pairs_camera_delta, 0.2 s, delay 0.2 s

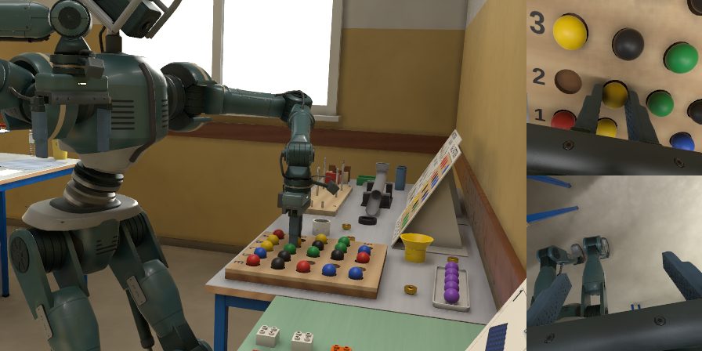R -318 -47 958, -4 98 17, -59 12 -80, 110. L 78 155 1393, -4 98 18, -28 16 -95, 27. Base. Camera 431, 4 -98 -17

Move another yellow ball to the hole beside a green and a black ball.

R: position x=+0 y=+0 z=+0 | L: position x=+0 y=+4 z=+0 rotation rx=-0.1 ry=+0.0 rz=-0.1 grip=-27 | base forward=+0 left=+0 turn_left=+0.0
